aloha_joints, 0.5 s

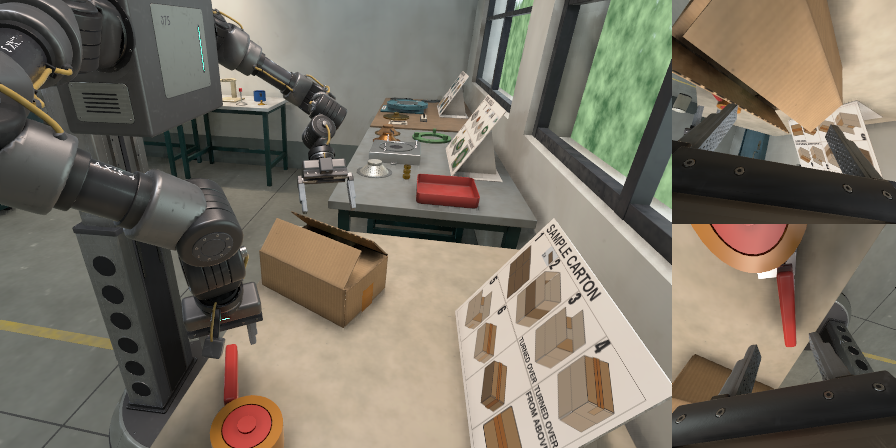R joints 69 69 -108 111 -51 -4 9, 338 -389 112, -9 28 -96, -89 -46 -6, 61. L joints 53 31 -78 115 -44 -30 73, 450 2 200, 24 -67 -71, 94 33 0, 110. Torso joints 856. Base. Camera 571 -858 589, -11 89 -45, 99 13 2
[0.922, 0.538, -1.355, 2.001, -0.764, -0.518, 1.279, 1.00, 1.206, 1.199, -1.884, 1.941, -0.886, -0.069, 0.150, 0.55, 0.856, 0.000, 0.000, 0.000]

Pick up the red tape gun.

[0.923, 0.537, -1.355, 2.000, -0.766, -0.519, 1.280, 1.00, 1.191, 1.233, -1.877, 1.913, -0.892, -0.026, 0.237, 0.55, 0.856, 0.000, 0.000, 0.000]
